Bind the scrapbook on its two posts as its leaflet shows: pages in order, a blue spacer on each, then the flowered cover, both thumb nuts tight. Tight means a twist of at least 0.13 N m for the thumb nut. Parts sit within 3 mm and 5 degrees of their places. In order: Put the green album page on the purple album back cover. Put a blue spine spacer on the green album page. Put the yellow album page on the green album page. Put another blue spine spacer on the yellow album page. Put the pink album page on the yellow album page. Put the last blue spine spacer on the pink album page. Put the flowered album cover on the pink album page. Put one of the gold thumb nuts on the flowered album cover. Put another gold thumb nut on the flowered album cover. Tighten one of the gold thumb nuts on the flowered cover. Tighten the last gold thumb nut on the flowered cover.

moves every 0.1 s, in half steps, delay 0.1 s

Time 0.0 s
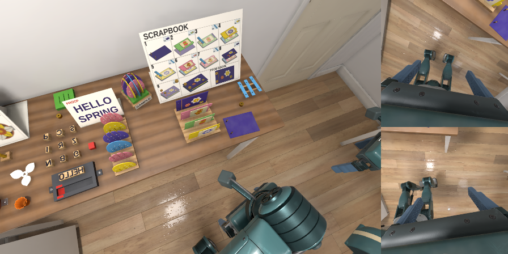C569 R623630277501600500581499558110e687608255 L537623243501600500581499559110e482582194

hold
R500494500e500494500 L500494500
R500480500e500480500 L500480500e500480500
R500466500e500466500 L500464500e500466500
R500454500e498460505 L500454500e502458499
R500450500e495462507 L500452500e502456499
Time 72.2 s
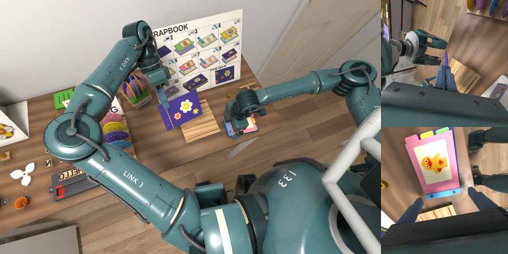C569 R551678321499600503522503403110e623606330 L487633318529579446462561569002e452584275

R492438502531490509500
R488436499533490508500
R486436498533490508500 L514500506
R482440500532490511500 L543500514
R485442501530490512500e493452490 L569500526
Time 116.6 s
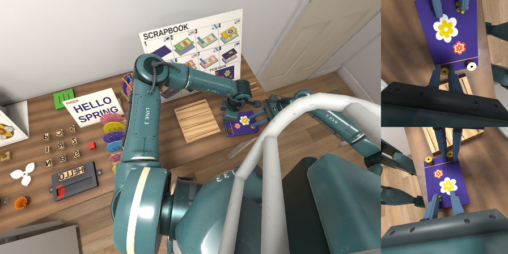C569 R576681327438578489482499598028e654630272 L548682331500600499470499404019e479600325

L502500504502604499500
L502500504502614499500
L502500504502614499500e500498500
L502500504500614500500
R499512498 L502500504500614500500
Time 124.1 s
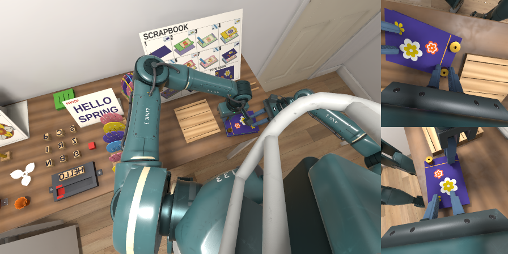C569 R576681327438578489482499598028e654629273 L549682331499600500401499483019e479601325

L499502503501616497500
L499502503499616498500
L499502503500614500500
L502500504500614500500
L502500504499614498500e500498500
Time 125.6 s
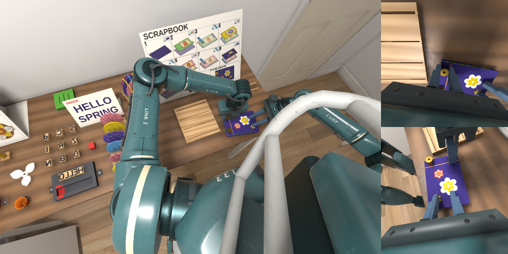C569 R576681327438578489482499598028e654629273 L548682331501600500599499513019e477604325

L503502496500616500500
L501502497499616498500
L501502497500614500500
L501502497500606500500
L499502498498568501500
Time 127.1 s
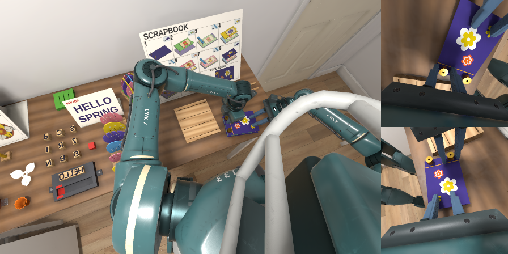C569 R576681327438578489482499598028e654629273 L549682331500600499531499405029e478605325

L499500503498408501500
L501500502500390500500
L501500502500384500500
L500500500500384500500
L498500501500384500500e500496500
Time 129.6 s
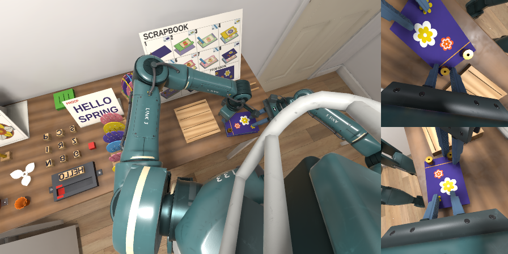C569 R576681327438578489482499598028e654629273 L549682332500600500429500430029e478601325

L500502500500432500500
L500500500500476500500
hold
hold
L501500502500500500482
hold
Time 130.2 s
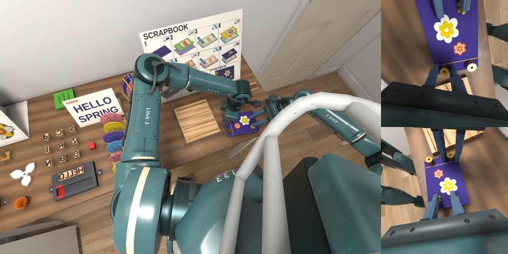C569 R576681327438578489482499598028e654629273 L548682331500600499474499404029e479600325

hold
hold
L501502502500508500500
L501502502500550500500
L501502502500592500500
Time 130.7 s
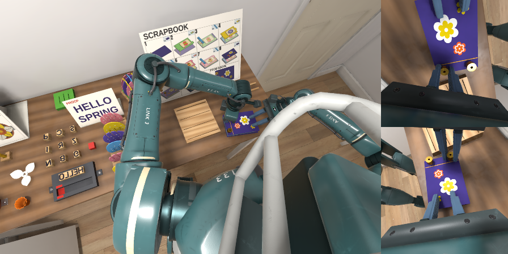C569 R576681327438578489482499598028e654629273 L548682331500600499473499404019e479600325

L501502502500610500500
L499502503500616500500
L500502504502616499500
L500502504502616499500
L500502504502616499500e500498500
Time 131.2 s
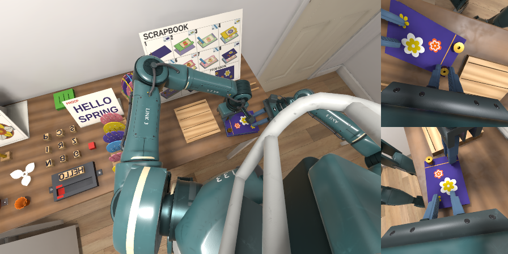C569 R576681327438578490482499598028e654629273 L549682331500600500404499472019e478602325

L503502505502616499500
L500502504501614497500
L500502504501616497500
L502502504502616499500
L501502502500614500500
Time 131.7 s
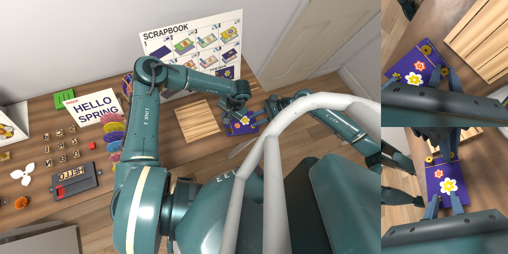C569 R576681327438578490482499598028e654629273 L549682331500600500431500573019e478602325

L501502502500616500500
L501502502500616500500
L503502501499614498500e500500500
L503502501499616498500
L502502499500616500500
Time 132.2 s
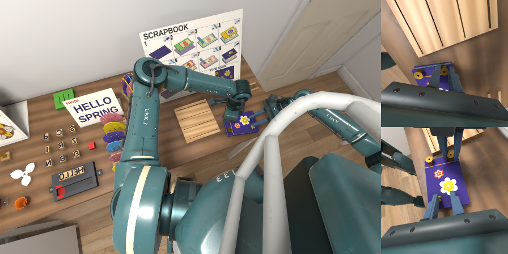C569 R576681327438578490482499598028e654629273 L549682331500600500533500595019e478603325

L502502499500616500500
L502502499499616498500
L501502497499616498500
L501504497499614498500
Re500504500 L501504497500616500500e502498499
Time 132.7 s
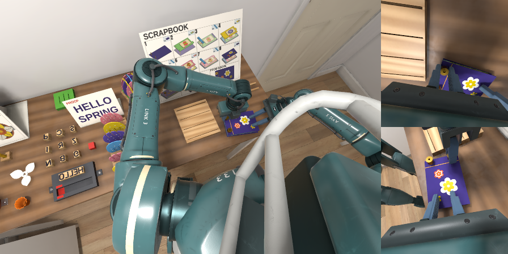C569 R576681327438578489482499598028e654629273 L548682331501600500599499514019e477604325

L501504497500616500500
L501504497500616500500
L499502498500616500500
L499502498500608500500
L499502498500568500500
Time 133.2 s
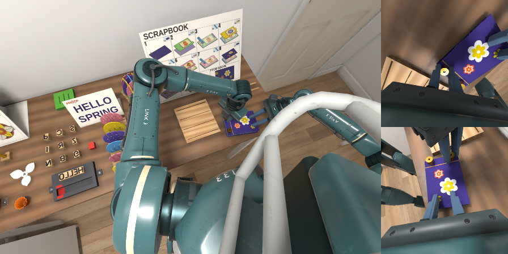C569 R576681327438578489482499598028e654629273 L548682331500600500558499418019e478604325

hold
hold
hold
L499502498500500500514
L499502498500500500509
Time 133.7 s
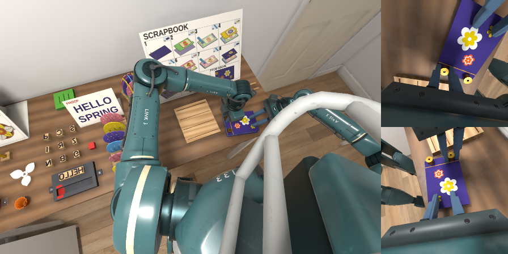C569 R576681327438578489482499598028e654629273 L548682331500600500531500405019e477605325

hold
hold
L499502503498472501500
L499502503498426501500e502492499
L500502500500394500500
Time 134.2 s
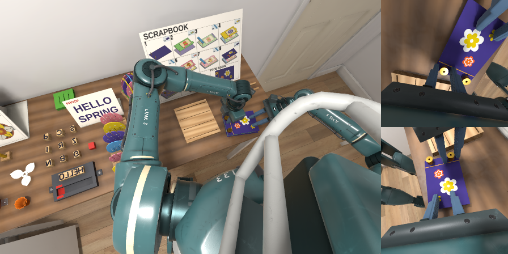C569 R576681327438578489482499598028e654629273 L548682331500600499545499411028e477605325

L500502500500384500500
L501502502498384501500
L501502502498384501500
L500502500500384500500
L499500498500384500500
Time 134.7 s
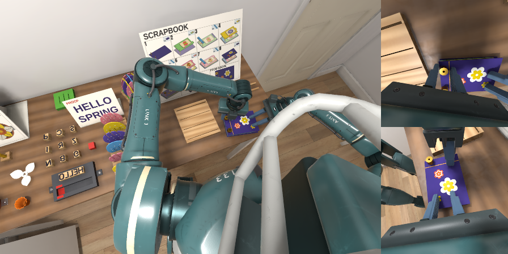C569 R576681327438578489482499598028e654629273 L549682331501600500600499499028e478604325

L500500500500384500500
L501500502500384500500
L501500502500384500500e500496500
L500500500500384500500
L500502500500384500500
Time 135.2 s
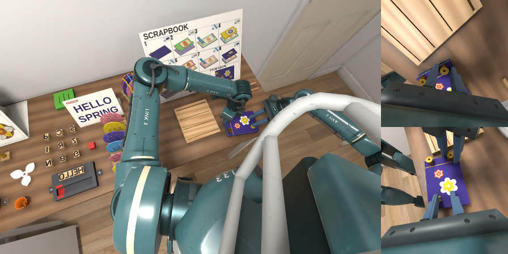C569 R576681327438578489482499598028e654629273 L549682331501600500546499589028e478603325

L501502502500384500500e504494500
L499500503500384500500
L499500503500384500500
L498502501500384500500
L500502500500384500500
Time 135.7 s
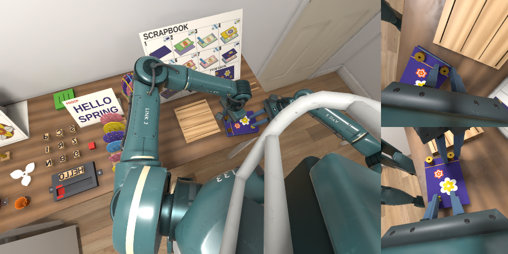C569 R576681327438578489482499598028e654629273 L549682331500600501441499581028e478602325

L500500500500412500500
L501500502500458500500
L501500502500488500500
Le504494500
hold
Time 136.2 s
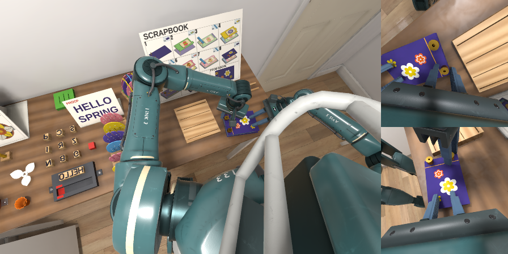C569 R576681327438578489482499598028e654629273 L549682331500600501408500540028e478603325

hold
L500502500499502498481
hold
hold
hold
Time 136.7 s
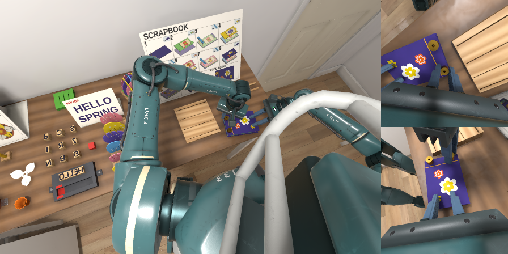C569 R576681327438578489482499598028e654629273 L549682331501600500409500541019e478602325

L501500502500522500500
L503500501500564500500
L503500501500594500500
L503502501500602500500
L504502500500602500500
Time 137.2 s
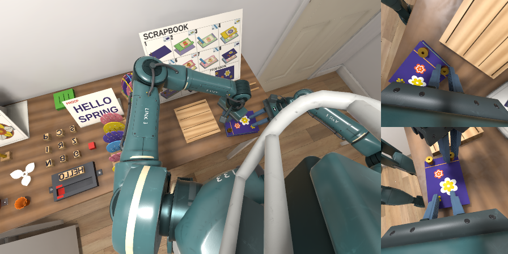C569 R576681327438578489482499598028e654629273 L549682331501600500441500581019e478602325

L504502500500602500500
L505502497500604500500
L505502497500602500500
L505502497499604498500
Re499504503 L504502498499606498500e500498500
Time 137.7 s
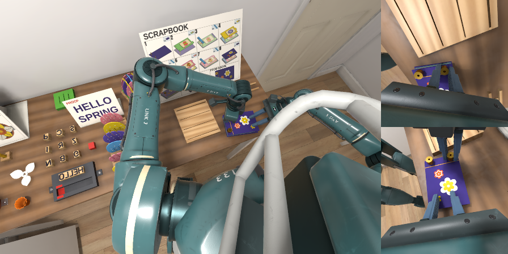C569 R576681327438578489482499598028e654628273 L549682331500600500533500594019e478603325

L503502496499604498500
L503502496499604498500
L503502496499604498500
L501502497499604498500
L499502498500604500500
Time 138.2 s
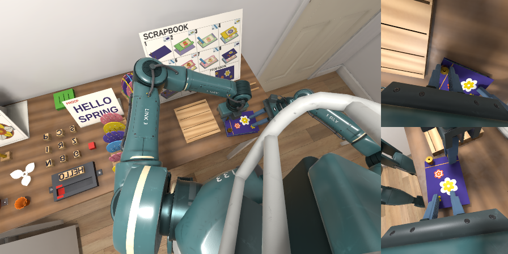C569 R576681327438578489482499598028e654629273 L548682330501600500597499525019e478604325

L498502501500604500500
L498502501500582500500
L501502502500540500500
L501502502
hold
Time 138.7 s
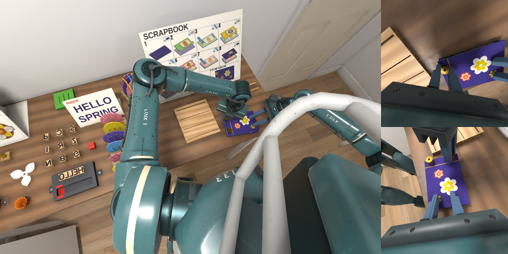C569 R576681327438578489482499598028e654629273 L548682330501600499592499461018e477604325

hold
L501502502500502500515
hold
hold
hold
L498500501500474500500e500494500
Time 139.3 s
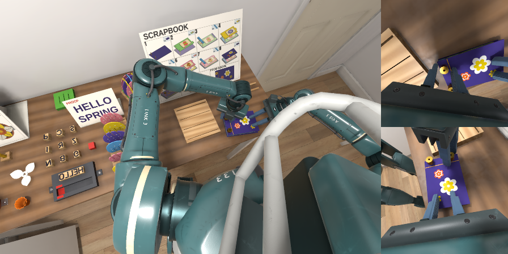C569 R576681327438578489482499598028e654629273 L548682330501600499592499460033e477604325

Re497508499 L498496501500430500500
L502490499500402500500
L502486499500392500500e500488500
L503484496500390500500e497482499
L504484491500390500500e502484499
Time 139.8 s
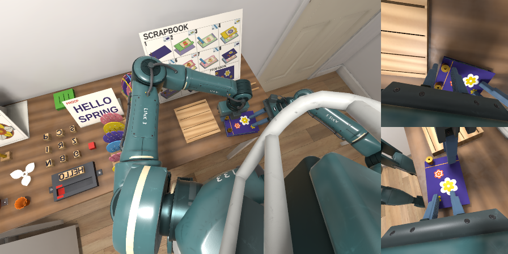C569 R576681327438578489482499598028e654629273 L548680330501600500597499524033e477602325

L505486484498390501500e502486499
L506492477498390501500
L506498472500390500500
L506500472500392500500
L505500475500392500500
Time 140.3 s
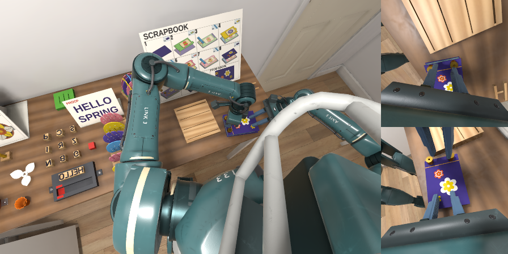C569 R576681327438578489482499598028e654629273 L550677324501600500517500598033e478599325

L506500477500390500500
L505500479500388500500e511492499
L506502481498390501500e511492499
L504504482498390501500e511494499
L503506487500390500500
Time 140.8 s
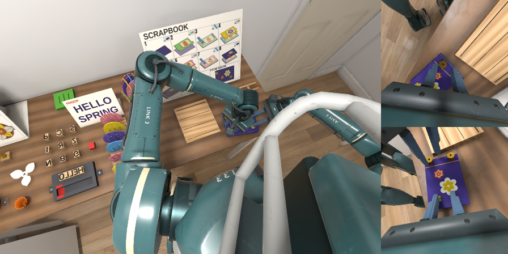C569 R576681327438578489482499598028e654629273 L552678318500600500424500565033e480598325

L501506493500390500500
L500510496500390500500
L501512497500390500500
L500514500500390500500
L500514500498390501500e504500500
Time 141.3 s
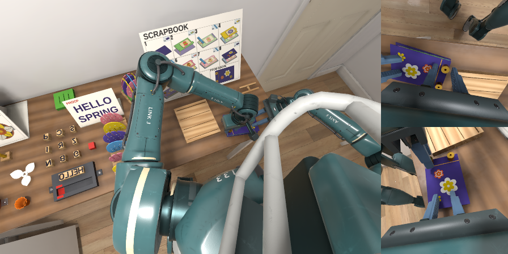C569 R576681327438578489482499598028e654629273 L551680317500600500406500466033e481598325

L500512500498390501500
L503508501500416500500
L502504499500460500500
hold
hold
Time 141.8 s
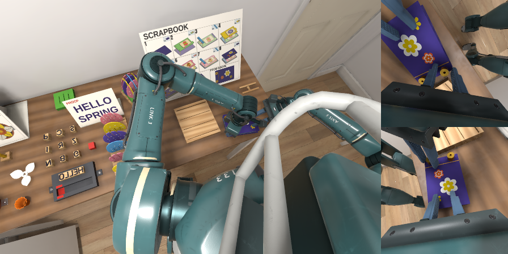C569 R576681327438578489482499598028e654629273 L551682316500600500450499413033e483598325

L501500502
L501500502500500500477
hold
hold
hold
hold
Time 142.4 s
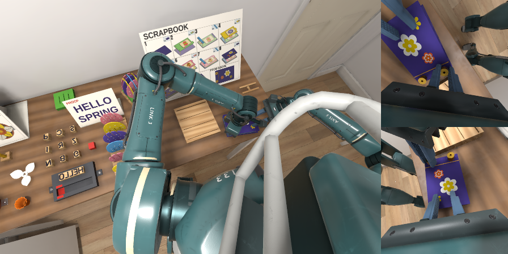C569 R576681327438578489482499598028e654629273 L551682316500600500450499413018e483598325

hold
L501500502500526500500
L498500501500574500500
L497500499500604500500
L497502499500614500500
L497502499499614498500
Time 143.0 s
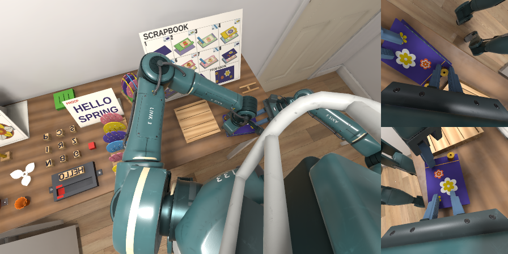C569 R576681327438578489482499598028e654629273 L551682316499600500416499445018e482599325

L498502501499614498500e496498500
L499500503500614500500
L499500503502614499500
L499500503501614497500
L499500503499616498500
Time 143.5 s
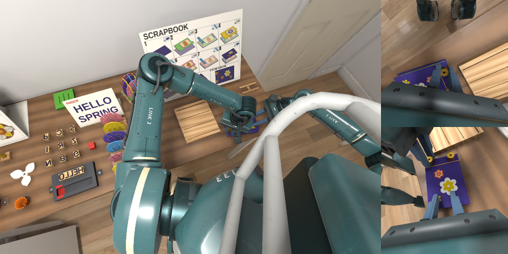C569 R576681327438578489482499598028e654629273 L551682316500600500413500549018e481599325

L501500502500616500500
L501500502499614498500e502494499
L503500501499614498500
L503500501500614500500
L503500501499614498500
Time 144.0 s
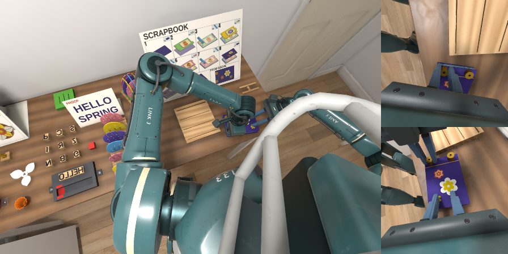C569 R576681327438578489482499598028e654629273 L550682316500600500503500600018e481599325

L503500501499616498500
L503500501500616500500
L504500500500614500500
L504500500499614498500e500496500
L504502498499614498500
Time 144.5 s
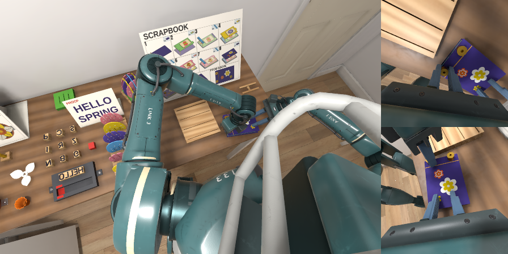C569 R576681327438578489482499598028e654629273 L550682316500600500590500544018e481600325

L502502499500614500500
L502502499500614500500
L502502499499614498500
L501500497499614498500
L499500498500614500500e500496500
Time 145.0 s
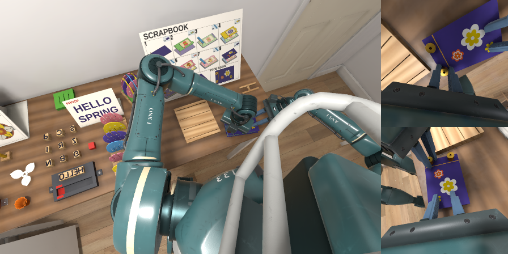C569 R576681327438578489482499598028e654629273 L551682316500600499587499450018e481601325

L499500498500616500500
L500500500500588500500
L498500501500542500500
hold
hold
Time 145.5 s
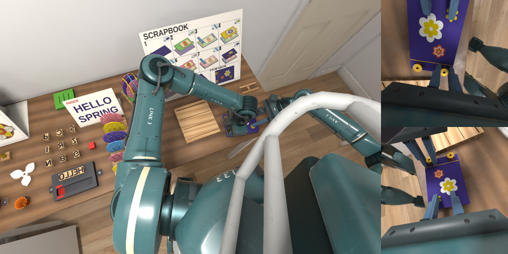C569 R576681327438578489482499598028e654629273 L551682316500600499510499400018e482601325

L498500501500498500515
L498500501500498500510
hold
hold
L501502502500492500500
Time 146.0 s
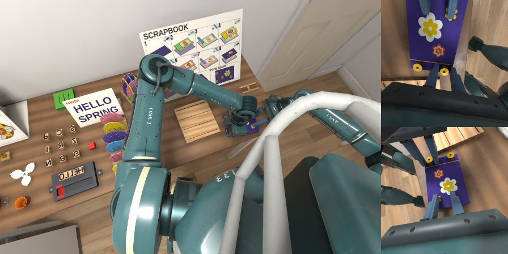C569 R576681327438578489482499598028e654629273 L551682316500600499509499400028e482600325

L502502504500452500500
L499502503500408500500
L499500503500388500500e502492499
L499500503500384500500
L500500500500384500500
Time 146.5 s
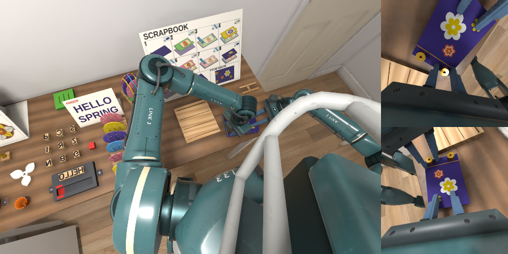C569 R576681327438578489482499598028e654629273 L551682316500600499562499422028e482600325

L498502501500384500500
L499502503498384501500
L499500503497386499500
L498500501500384500500
L497500499500384500500e502492499
